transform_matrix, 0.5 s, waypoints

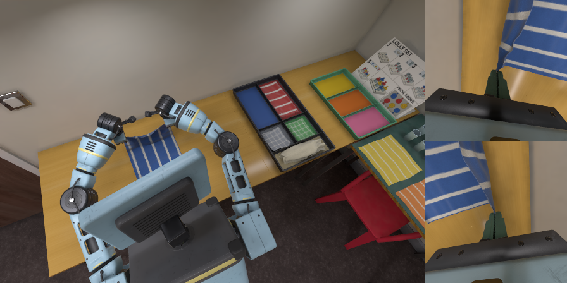R 694 -120 974, 23 0 -97, 97 0 23, 1. L 693 114 974, 23 0 -97, -97 0 -23, 2. Base. Camera 55 -47 1943, 41 -22 -89, -40 -92 4
right matrix: -0.001 0.974 0.228 0.694 1.000 0.001 0.001 -0.120 0.000 0.228 -0.974 0.974; gripper: 0.001
left matrix: 0.005 -0.974 0.227 0.693 -1.000 -0.005 0.001 0.114 0.000 -0.227 -0.974 0.974; gripper: 0.002
base: 0.000 0.000 0.000

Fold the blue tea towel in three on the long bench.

right matrix: -0.001 0.977 0.215 0.711 1.000 0.000 0.002 -0.119 0.002 0.215 -0.977 0.946; gripper: 0.000
left matrix: 0.004 -0.977 0.214 0.709 -1.000 -0.003 0.002 0.115 -0.001 -0.214 -0.977 0.947; gripper: 0.000
